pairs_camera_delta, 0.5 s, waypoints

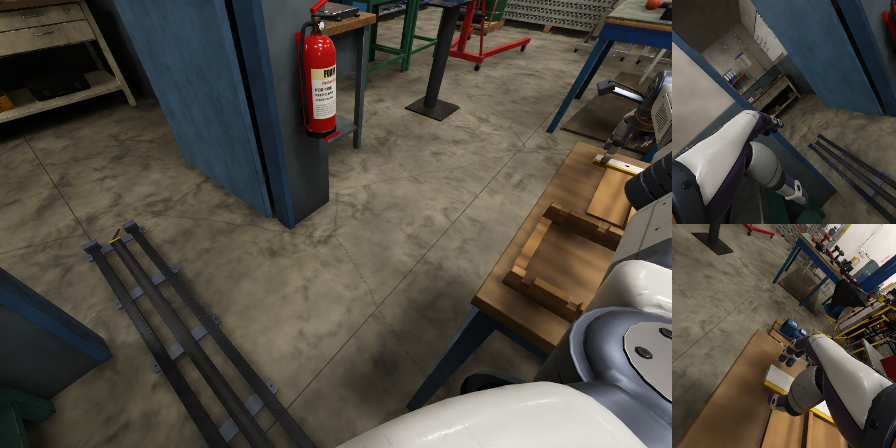R 690 -180 726, 4 66 75, 69 -56 46, 52, tips 15 14 125, 24 80 125, 6 81 125, -10 40 66, -22 39 60. L -530 54 185, -19 35 92, 41 88 -25, 96, tips 15 12 123, 21 -106 124, 4 -106 125, -13 -107 122, -28 -104 102. Base. Camera 436, 0 -69 -72

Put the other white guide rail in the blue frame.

R: position x=-1 y=+6 z=+6 rotation rx=-0.3 ry=-0.2 rz=+0.2 grip=+4 thumb thumb_x=+0 thumb_y=-3 thumb_z=+0 index index_x=+0 index_y=+2 index_z=+0 middle middle_x=+0 middle_y=+2 middle_z=+0 ring ring_x=+0 ring_y=+0 ring_z=+0 little little_x=+0 little_y=+0 little_z=+0 | L: position x=+0 y=+0 z=+0 | base forward=-1 left=+0 turn_left=+0.0
